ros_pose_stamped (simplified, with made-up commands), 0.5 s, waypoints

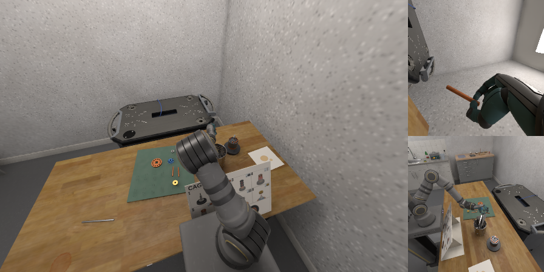R 576 -114 265, 47 -69 -55, 75 -2 66, 0, tips 15 31 90, 15 46 92, 6 37 53. Base. Camera 17 135 817, 67 -21 -71, -30 -95 0
pose: {position: {x: 0.5757, y: -0.1135, z: 0.2650}, orientation: {x: 0.715, y: 0.515, z: -0.011, w: 0.472}}
gripper: {position: 0.0000}
thumb: {thumb_x: 0.0147, thumb_y: 0.0310, thumb_z: 0.0903}
index: {index_x: 0.0155, index_y: 0.0464, index_z: 0.0919}
middle: {middle_x: 0.0056, middle_y: 0.0375, middle_z: 0.0533}
base: {forward: 0.0000, left: 0.0000, turn_left: 0.000}

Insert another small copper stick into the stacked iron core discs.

pose: {position: {x: 0.5847, y: -0.1833, z: 0.2286}, orientation: {x: 0.470, y: 0.698, z: -0.108, w: 0.530}}
gripper: {position: 0.0001}
thumb: {thumb_x: 0.0148, thumb_y: 0.0362, thumb_z: 0.0875}
index: {index_x: 0.0162, index_y: 0.0419, index_z: 0.0891}
middle: {middle_x: 0.0056, middle_y: 0.0370, middle_z: 0.0536}
